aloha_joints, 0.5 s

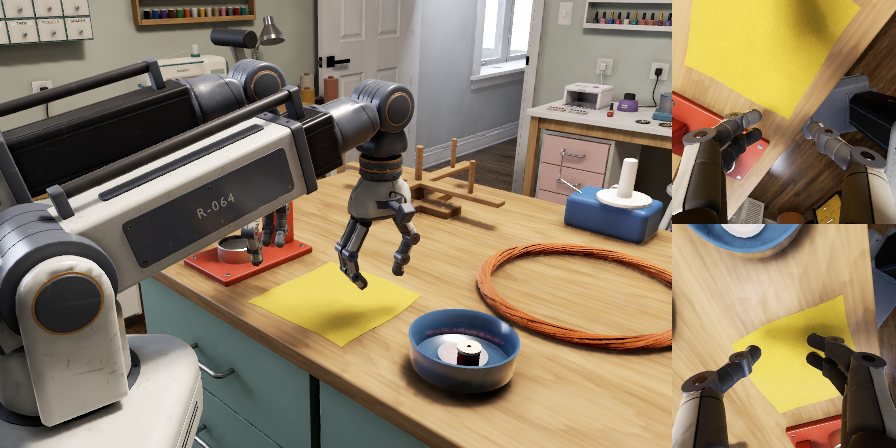R joints 54 105 29 0 -104 -170, 308 -523 955, 1 0 -100, -44 90 0, 50, tips 0 -34 146, 12 33 147, -12 33 147. L joints -60 103 199 0 -103 44, 356 -353 977, 0 0 -100, -97 26 0, 50, tips 0 35 146, 12 -33 147, -12 -33 147. Torso joints 578. Camera -485 -453 1346, 93 -1 -37, -1 -100 0
[-1.040, 1.789, 0.199, 0.005, -1.789, 0.776, 0.40, 0.000, 0.035, 0.146, 0.012, -0.033, 0.147, -0.012, -0.033, 0.147, 0.941, 1.824, 0.029, 0.003, -1.818, -2.968, 0.40, 0.000, -0.034, 0.146, 0.012, 0.033, 0.147, -0.012, 0.033, 0.147, 0.578]

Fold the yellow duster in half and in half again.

[-1.027, 1.742, 0.260, 0.007, -1.733, 0.383, 0.40, 0.000, 0.035, 0.146, 0.012, -0.033, 0.146, -0.012, -0.033, 0.146, 0.941, 1.824, 0.029, 0.003, -1.819, -2.968, 0.40, 0.000, -0.034, 0.146, 0.012, 0.033, 0.147, -0.012, 0.033, 0.147, 0.578]
